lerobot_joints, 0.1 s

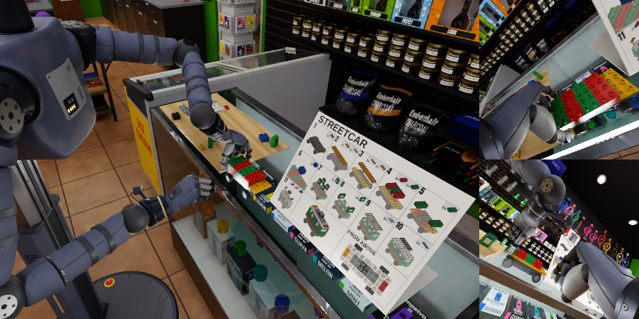R joints 0 35 -52 114 -91 -33 112, 456 -49 73, 78 37 -50, 45 21 87, 0, tips 21 44 80, 17 48 125, 6 43 74, -10 40 66, -22 39 60. L joints 75 29 -102 105 38 -91 118, 524 120 48, 0 -1 -100, -84 -55 0, 51, tips 15 -2 124, 15 -91 125, 6 -44 70, -10 -41 62, -21 -40 56. Torso joints 865. Base. Camera 511 -748 674, 2 82 -58, 100 -3 0
{"right_j1.pos": -0.4, "right_j2.pos": 35.5, "right_j3.pos": -51.6, "right_j4.pos": 113.5, "right_j5.pos": -91.3, "right_j6.pos": -32.5, "right_j7.pos": 111.6, "right_grip.pos": 0, "right_thumb_x.pos": 20.9, "right_thumb_y.pos": 43.8, "right_thumb_z.pos": 80.3, "right_index_x.pos": 17.2, "right_index_y.pos": 47.8, "right_index_z.pos": 124.5, "right_middle_x.pos": 5.7, "right_middle_y.pos": 43.2, "right_middle_z.pos": 74.5, "right_ring_x.pos": -10.2, "right_ring_y.pos": 40.0, "right_ring_z.pos": 65.9, "right_little_x.pos": -22.4, "right_little_y.pos": 39.1, "right_little_z.pos": 59.8, "left_j1.pos": 75.5, "left_j2.pos": 29.0, "left_j3.pos": -102.2, "left_j4.pos": 105.3, "left_j5.pos": 38.5, "left_j6.pos": -91.1, "left_j7.pos": 117.6, "left_grip.pos": 53, "left_thumb_x.pos": 14.6, "left_thumb_y.pos": -1.9, "left_thumb_z.pos": 124.1, "left_index_x.pos": 15.0, "left_index_y.pos": -90.9, "left_index_z.pos": 125.3, "left_middle_x.pos": 6.4, "left_middle_y.pos": -44.1, "left_middle_z.pos": 69.6, "left_ring_x.pos": -10.4, "left_ring_y.pos": -40.5, "left_ring_z.pos": 61.8, "left_little_x.pos": -21.5, "left_little_y.pos": -39.6, "left_little_z.pos": 56.0, "t1.pos": 864.7, "forward.pos": 0.0, "left.pos": 0.0, "turn_left.pos": 0.0}

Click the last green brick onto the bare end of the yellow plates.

{"right_j1.pos": -0.4, "right_j2.pos": 35.5, "right_j3.pos": -51.6, "right_j4.pos": 113.5, "right_j5.pos": -91.3, "right_j6.pos": -32.5, "right_j7.pos": 111.6, "right_grip.pos": 0, "right_thumb_x.pos": 21.1, "right_thumb_y.pos": 44.7, "right_thumb_z.pos": 79.9, "right_index_x.pos": 17.0, "right_index_y.pos": 48.0, "right_index_z.pos": 124.7, "right_middle_x.pos": 5.7, "right_middle_y.pos": 43.2, "right_middle_z.pos": 74.4, "right_ring_x.pos": -10.2, "right_ring_y.pos": 40.1, "right_ring_z.pos": 65.6, "right_little_x.pos": -22.3, "right_little_y.pos": 39.1, "right_little_z.pos": 59.8, "left_j1.pos": 75.6, "left_j2.pos": 29.0, "left_j3.pos": -102.1, "left_j4.pos": 105.3, "left_j5.pos": 38.6, "left_j6.pos": -91.2, "left_j7.pos": 117.6, "left_grip.pos": 51, "left_thumb_x.pos": 14.5, "left_thumb_y.pos": -3.0, "left_thumb_z.pos": 124.1, "left_index_x.pos": 15.0, "left_index_y.pos": -90.9, "left_index_z.pos": 125.3, "left_middle_x.pos": 6.4, "left_middle_y.pos": -43.5, "left_middle_z.pos": 73.5, "left_ring_x.pos": -10.5, "left_ring_y.pos": -40.1, "left_ring_z.pos": 63.9, "left_little_x.pos": -21.1, "left_little_y.pos": -39.4, "left_little_z.pos": 57.4, "t1.pos": 864.7, "forward.pos": 0.1, "left.pos": 0.0, "turn_left.pos": 0.0}
